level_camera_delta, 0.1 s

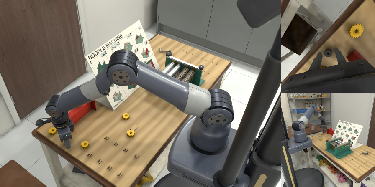R -313 1008 752, 0 100 0, -41 0 91, 44. Base. Camera 1791, 1 69 73, 100 -1 0

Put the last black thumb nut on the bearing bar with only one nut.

R500506500500500500500 B500500500
